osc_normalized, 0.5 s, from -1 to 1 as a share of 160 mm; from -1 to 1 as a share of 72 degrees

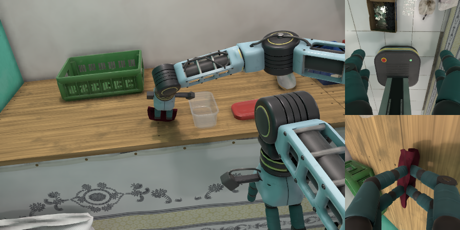R 586 -585 68, 9 -65 -75, 10 76 -64, 0, tips 18 2 128, 19 15 129, -19 11 128, -19 -4 127. L 409 -45 120, 0 0 -100, 0 -100 0, 112, tips 19 66 131, 19 -66 131, -19 -66 131, -19 66 131. Camera 571 305 581, -1 -85 -52, -99 7 -9

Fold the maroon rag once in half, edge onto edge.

[0.003, -0.006, -0.001, -0.016, 0.037, 0.042, 1.00, 0.000, 0.000, 0.000, 0.000, 0.000, 0.000, 0.000, 0.000, 0.000, 0.000, 0.000, 0.000, 0.000, 0.000, 0.000, 0.000, 0.000, 0.000, -1.00, 0.000, 0.000, 0.000, 0.000, 0.000, 0.000, 0.000, 0.000, 0.000, 0.000, 0.000, 0.000]
